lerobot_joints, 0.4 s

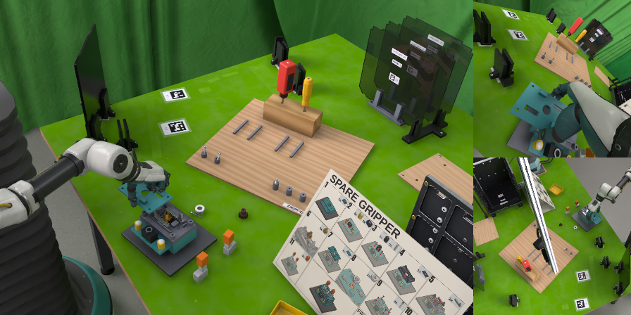R joints -27 44 120 30 -50 15, 338 -348 129, -1 2 -100, 99 15 0, 73, tips 15 4 125, 23 92 126, 6 92 125, -10 42 56, -22 42 51. Torso joints 454. Base. Camera -92 -1220 1088, 48 58 -66, 78 -62 3
{"j1.pos": -26.7, "j2.pos": 43.5, "j3.pos": 120.2, "j4.pos": 30.2, "j5.pos": -50.5, "j6.pos": 14.8, "grip.pos": 76, "thumb_x.pos": 15.4, "thumb_y.pos": 3.9, "thumb_z.pos": 124.8, "index_x.pos": 23.3, "index_y.pos": 92.4, "index_z.pos": 125.7, "middle_x.pos": 5.9, "middle_y.pos": 92.3, "middle_z.pos": 125.0, "ring_x.pos": -10.1, "ring_y.pos": 42.3, "ring_z.pos": 56.1, "little_x.pos": -21.6, "little_y.pos": 41.8, "little_z.pos": 50.9, "t1.pos": 454.5, "forward.pos": 0.0, "left.pos": 0.0, "turn_left.pos": 0.0}

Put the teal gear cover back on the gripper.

{"j1.pos": -27.7, "j2.pos": 56.0, "j3.pos": 112.0, "j4.pos": 40.9, "j5.pos": -39.6, "j6.pos": 14.8, "grip.pos": 61, "thumb_x.pos": 17.5, "thumb_y.pos": 47.0, "thumb_z.pos": 116.7, "index_x.pos": 22.1, "index_y.pos": 70.2, "index_z.pos": 125.4, "middle_x.pos": 5.6, "middle_y.pos": 68.7, "middle_z.pos": 121.8, "ring_x.pos": -10.6, "ring_y.pos": 41.8, "ring_z.pos": 56.7, "little_x.pos": -20.9, "little_y.pos": 41.0, "little_z.pos": 51.5, "t1.pos": 454.5, "forward.pos": 0.1, "left.pos": -0.1, "turn_left.pos": 0.0}
